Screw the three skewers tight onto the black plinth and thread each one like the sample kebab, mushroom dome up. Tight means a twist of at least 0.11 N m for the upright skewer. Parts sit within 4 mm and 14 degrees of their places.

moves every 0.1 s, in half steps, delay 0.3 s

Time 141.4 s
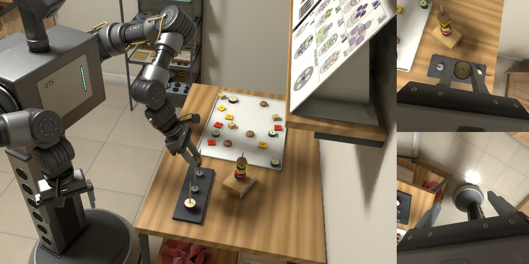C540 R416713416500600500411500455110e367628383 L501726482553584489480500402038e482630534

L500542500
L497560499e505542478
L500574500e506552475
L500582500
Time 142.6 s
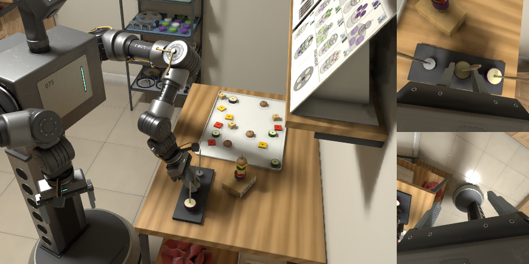C540 R416713416500600500411500455110e367628383 L501756482553584489480500402038e487655527

hold
L501500502500500500516
hold
hold
hold
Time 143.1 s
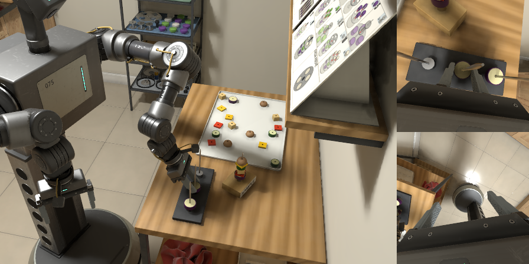C540 R416713416500600500411500455110e367628383 L501757482553584489480500402038e487656527

L496496500
L486480502
L470462507
L457450518500498500500
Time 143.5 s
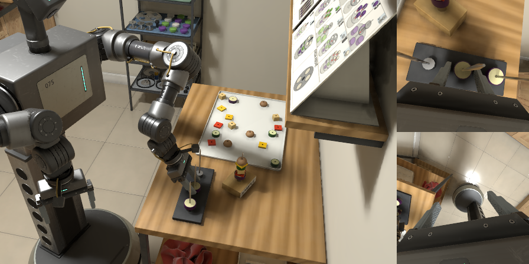C540 R416713416500600500411500455110e367628383 L501757483553584489480500402054e487656527

L453450533
L472466559500494500500e498460514
L495486588500490500504e502458523
L511500614502486499500e516468539
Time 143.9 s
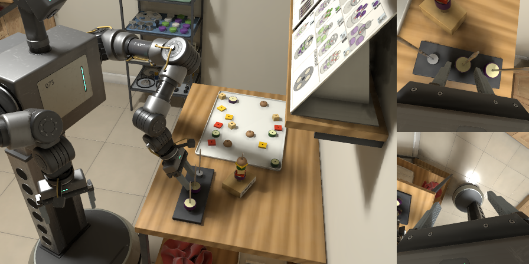C540 R416713416500600500411500455110e367628383 L496751484553584489480500402054e486651527

L514502621502486499500e525478550
L514504626501486502497e530492559
L513504624501486502500
L517502622500486500500
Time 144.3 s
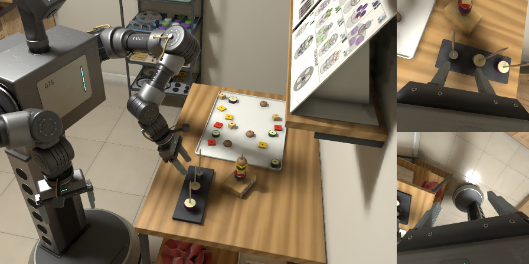C540 R416713415500600500411500455110e367628383 L494746499554584492486500401058e486643531

L523502620502488499500
L533502619502488499500
L541504616500486500500
L549504614500486500500e528502637
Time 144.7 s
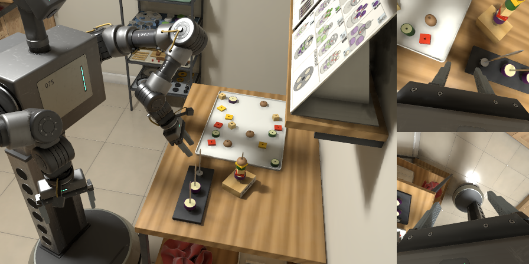C540 R416713416500600500411500455110e367628383 L497747523554584497495499400055e493642544

L550502613500486500500e519506654
L552500612500486500500e509522681
L552502612500486500500e495530688
L554502612502486499500e479544686
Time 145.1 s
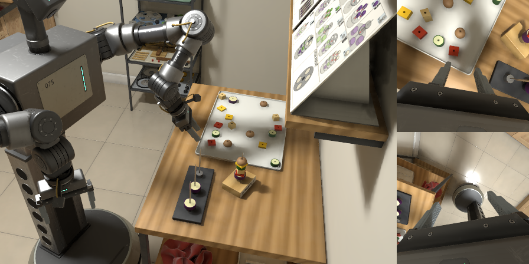C540 R416713416500600500411500455110e367628383 L504748546554584502504500400055e500643567

L554502612502486499500e460546684
L551502611500486500500e444556674
L551502611500486500500e432556657
L551502611500488500500e426558636
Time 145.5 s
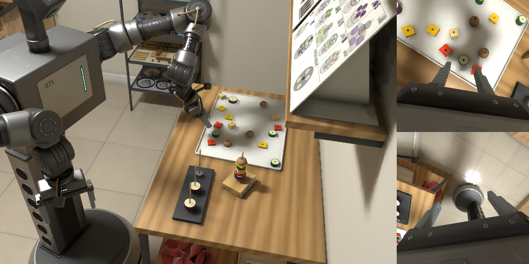C540 R416713416500600500411500455110e367628383 L515748568554584507513500401055e499648603

L551502611499488498500e425550614
L551500611499486498500e424548597
L551500611501486497500
L551500611502486499500
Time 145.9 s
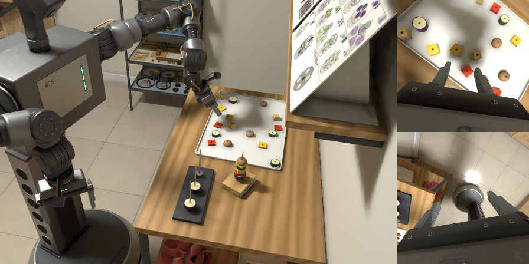C540 R416713416500600500411500455110e367628382 L525748590552584512522500402055e487659634

L553504610502488499500
L550508603500488500500
L543516593499490498500
L529524563499492498500
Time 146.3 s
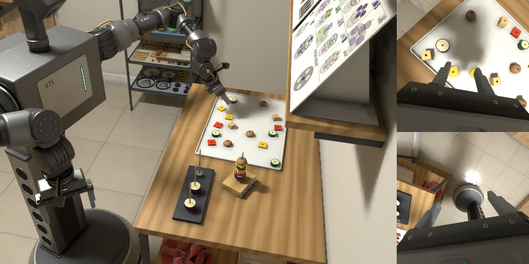C540 R416713416500600500411500455110e367628383 L535749612551584517531500405055e474667650

L516530534
L506522508
hold
hold
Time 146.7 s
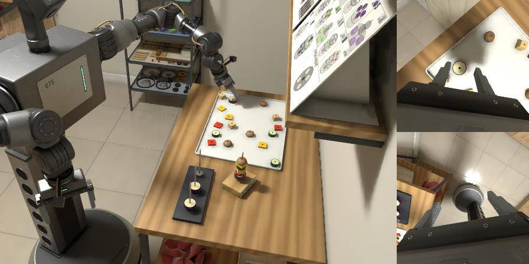C540 R416713416500600500411500455110e367628383 L544752630550584520538500408055e468670656

hold
hold
L498520496
L499540494
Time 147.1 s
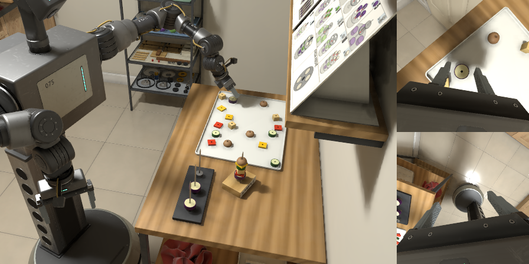C540 R416713416500600500411500455110e367628383 L545755631550584521538500408055e468671655

L500546496
L502536499
L500518500
hold
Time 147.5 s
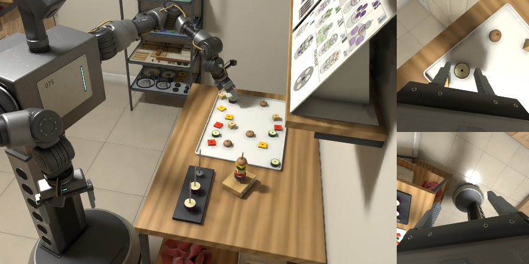C540 R416713416500600500411500455110e367628383 L545758631550584521538500408055e469671654

hold
L498500501500500500460
L500500500500500500460
L500500500500500500460
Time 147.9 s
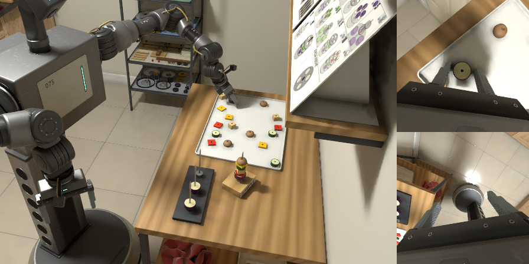C540 R416713416500600500411500455110e367628383 L545763631550584521538500408055e471672653

hold
L500500500500500500460
L500500500500500500490
L499496498500500500490
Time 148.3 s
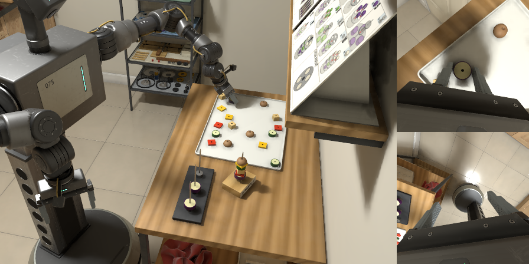C540 R416713416500600500411500455110e367628383 L545763631550584521538500408042e471672653

L498476496500500500490
L496454491
L488442464500504500500
L477442436500508500500
L468454407500512500500
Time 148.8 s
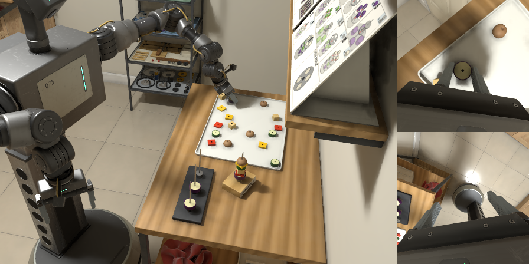C540 R416713416500600500411500455110e367628383 L545762631550584521538500408041e470672654

L464466393501514502500
L461472388501516502500
L460474386500516500500e557476447
L458474387500514500500e562468434
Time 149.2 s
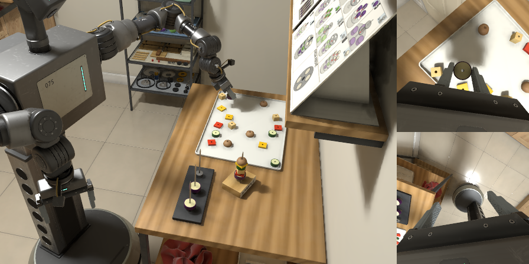C540 R416713416500600500411500455110e367628383 L541751620552584518534499406041e470670653

L458474385500514500500
L458474385501516502500e566458410
L458474385501516502500e565438393
L458472387501516502500e560426377
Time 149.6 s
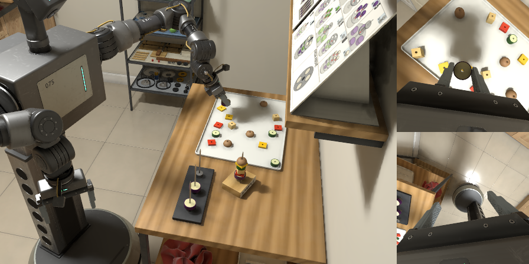C540 R416713416500600500411500455110e367628383 L533746598553584513524500403041e480665644

L459472389500514500500e550428371
L458472387500514500500e542432362
L457474388500514500500e529430359
L458474390501516502500e514430359
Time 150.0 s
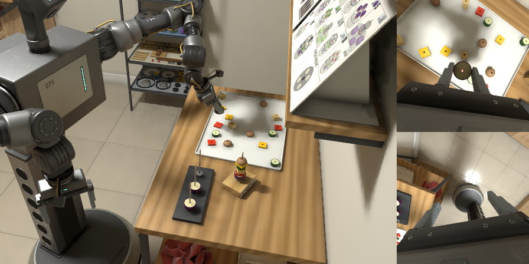C540 R416713416500600500411500455110e367628383 L525740576554584508514500401041e493654624

L459474389501516502500e503440364
L459472389501516502500e495452375
L457474388498514501500e484454375
L457474388498514501500e471448377
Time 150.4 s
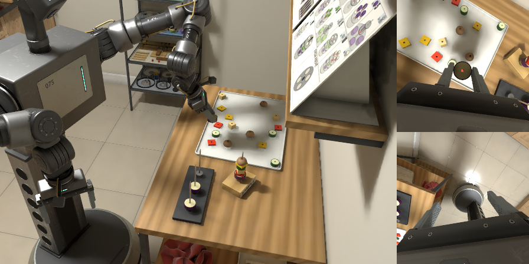C540 R416713416500600500411500455110e367628383 L516735554555583502504500400041e499641596

L458474390500516500490e467456387
L460472391500516500490e466468403
L460474395500514500490e470478417
L465476406498512501500e470482430
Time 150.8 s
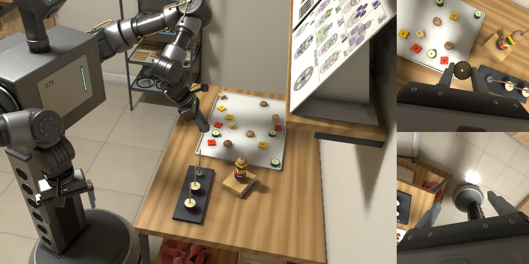C540 R416713416500600500411500455110e367628383 L508730532555584497494500400039e495631571

L471482423498512501500e472486445
L481486445e480490463
L486492465500506500500
L494498483
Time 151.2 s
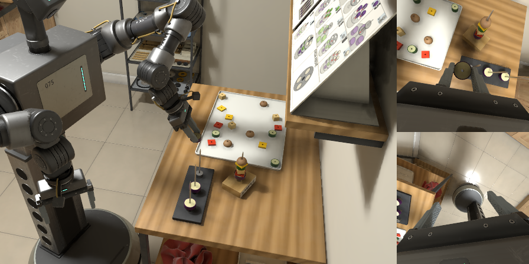C540 R416713416500600500411500455110e367628383 L500725512554584492484500401039e489626553

L497504495
L501506502
hold
L500502500
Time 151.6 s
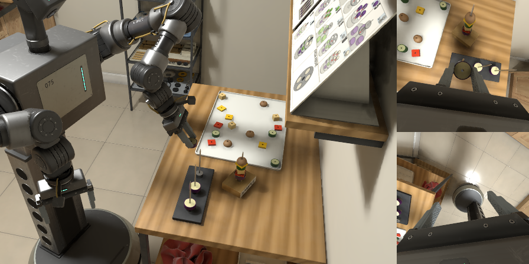C540 R416713416500600500411500455110e367628383 L497723503554584489480500402039e486624547

hold
hold
hold
L511502499
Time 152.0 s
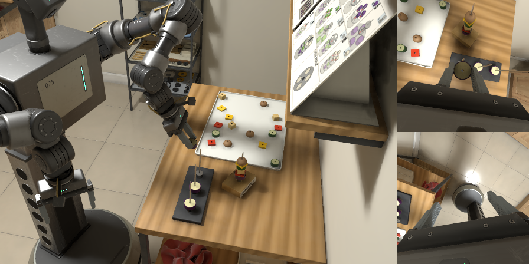C540 R416713416500600500411500455110e367628383 L497724504554584489480500402039e486625547

L522502496
L533504496
L535502495
L529504495
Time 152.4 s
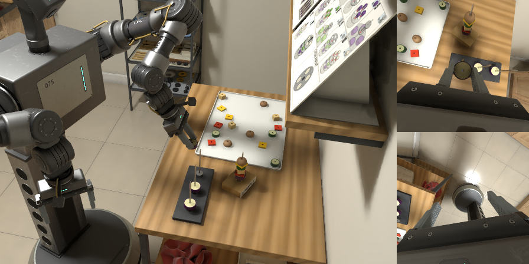C540 R416713416500600500411500455110e367628383 L498724503554584489480500402039e486625547

L518504496
L510508498
L504508498
L502512499
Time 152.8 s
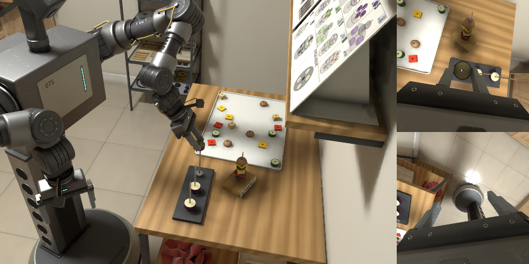C540 R416713416500600500411500455110e367628383 L504725502553584489480500402039e489627550

L500516500
L500530500
L498544501
L499562503
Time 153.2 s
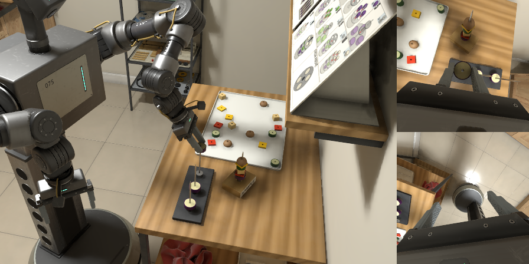C540 R416713416500600500411500455110e367628383 L505727502553584489480500402039e490629550

L500572500
L502582499e512562474
L500584500
L500574500
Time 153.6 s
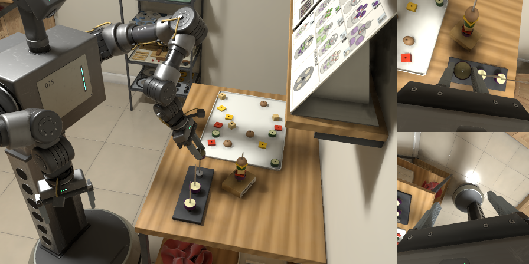C540 R416713416500600500411500455110e367628383 L505737502553584489480500402039e492636547

L498560501
L500540500
L498526501e507532501
L500510500
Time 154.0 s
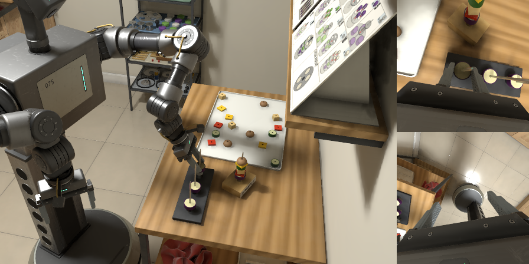C540 R416713416500600500411500455110e367628383 L506752502554584489480500402039e494648543

hold
hold
L500502500500500500515
hold
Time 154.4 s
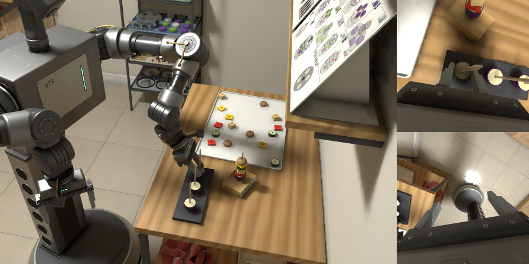C540 R416713416500600500411500455110e367627382 L505756502554584489480500402039e495655542

hold
hold
L496496502
L485480505
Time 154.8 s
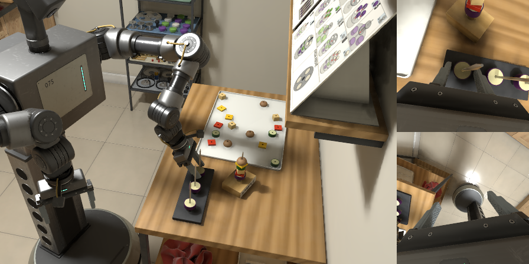C540 R416713416500600500411500455110e367628382 L505757502554584489480500402054e495655542

L470460507
L460448514
L460452527500502500500
L484470556501504502500
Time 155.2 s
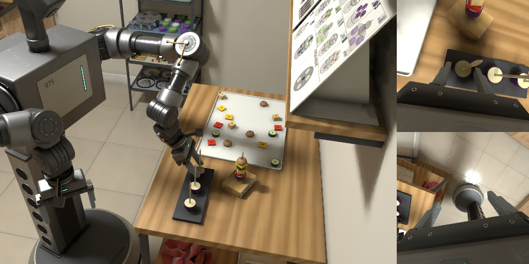C540 R416713416500600500411500455110e367628382 L504755502554584489480500402054e495654542

L516488581501508502491
L536502602500510500500
L542506610500512500500e536506644
L542506615500512500500e532524679
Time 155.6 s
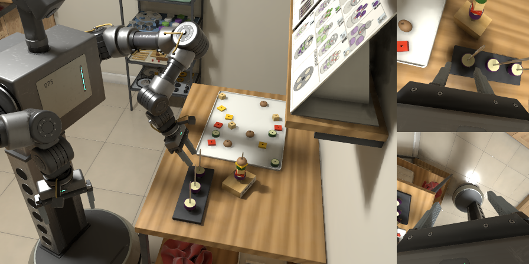C540 R416713415500600500411500455110e367628382 L498746509553584488478500402054e494646544

L542502613500512500500e520542709
L542502613500512500500e499564725
L544504614500512500500e470570730
L544506614500512500500e443564718
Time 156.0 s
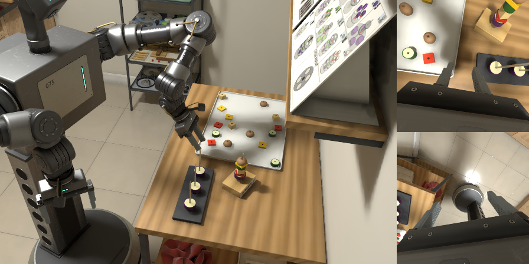C540 R416713416500600500411500455110e367628383 L507747531552584484470500405045e501648571

L543504617500512500500e418552703
L542504613499512498500e404542677
L540504609499512498500
L540510605500512500500
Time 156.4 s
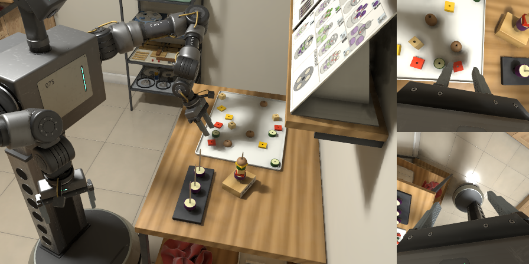C540 R416713416500600500411500455110e367628383 L515748553550584480463500407045e497660615

L536516596500512500500
L525526568
L512532536
L504524509500502500500
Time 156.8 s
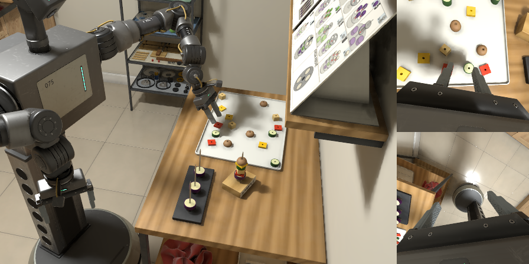C540 R416713416500600500411500455110e367628383 L523750574549584476456500410045e478668646

hold
hold
hold
hold
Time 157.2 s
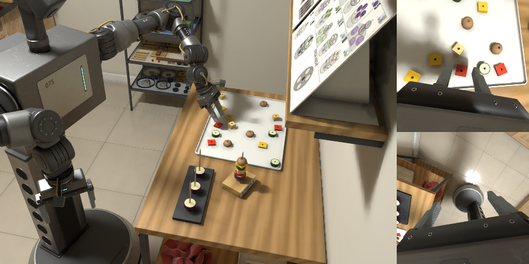C540 R416713416500600500411500455110e367628383 L526755581548584475453500412045e471671653

L500522500
L500542500500502500500
L500548500
L502534499
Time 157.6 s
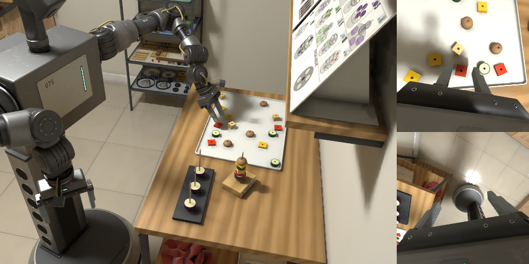C540 R416713416500600500411500455110e367628383 L526755581548584475453500412045e471671653

L500518500
hold
L497500499
L497500499500500500460
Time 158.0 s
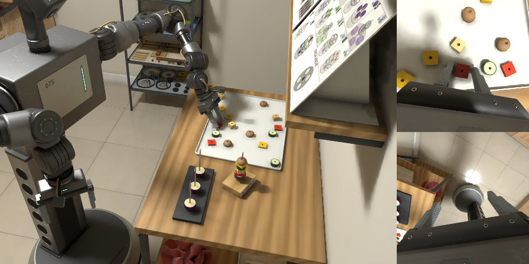C540 R416713416500600500411500455110e367628383 L526763581548584474452500412045e473673651

L500500500500500500460
L500500500500500500460
L500500500500500500466
L500496500
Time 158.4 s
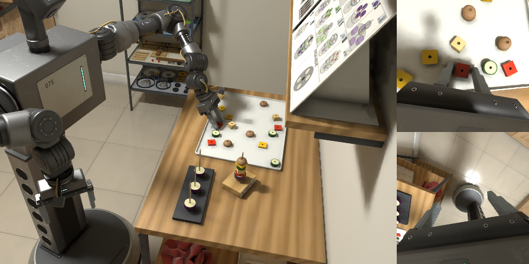C540 R416713416500600500411500455110e367628383 L526763581548584474452500412041e473673651

L499476498
L498452490
L489434463500498500500
L480430434
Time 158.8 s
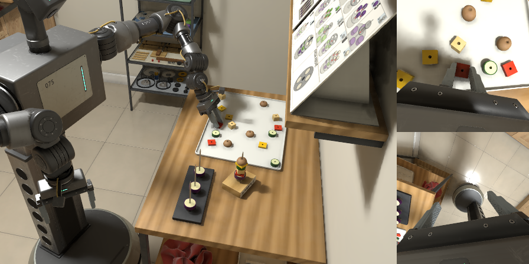C540 R416713416500600500411500455110e367628383 L526763581548584474452500412031e473673651

L475438408500496500500
L472450396500496500500e583456408
L469454391502496499500
L469454391502496499500
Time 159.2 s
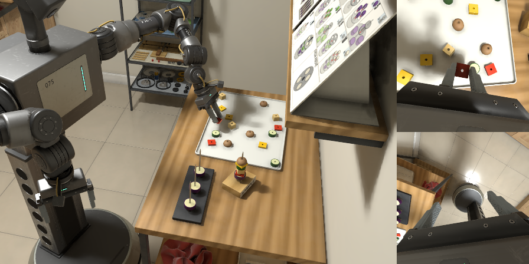C540 R416713416500600500411500455110e367628383 L523751573548584474453500412031e475670649

L466454390500494500500
L467454392
L469454391500496500500e545430340
L470456393501496502500
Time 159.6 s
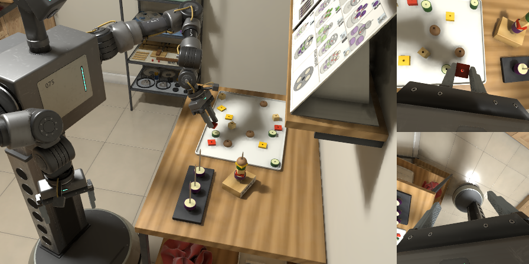C540 R416713416500600500411500455110e367628383 L517741552549584476456500410031e491661629

L467456392501494502500e508418337
L466454390500494500500e490416341
L467456392e477426352
L465460391500496500500e471446366
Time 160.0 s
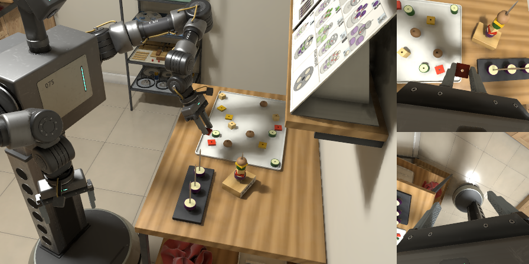C540 R416713416500600500411500455110e367628383 L511733531549584477458500409031e500648599

L466472388500496500500e457446365
L467484387500494500500e455464369
L467494385500496500500e454482378
L463498383498496501500e457500388
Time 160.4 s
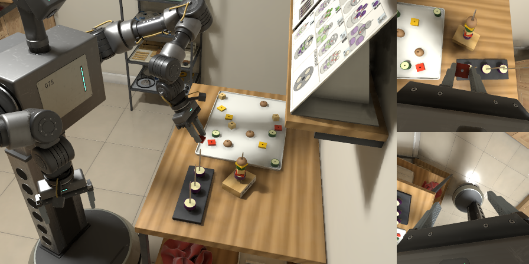C540 R416713416500600500411500455110e367628383 L504724509551584479462500408031e497634569

L465500386498496501500
L467498392500496500500
L471498403500496500500
L475498419
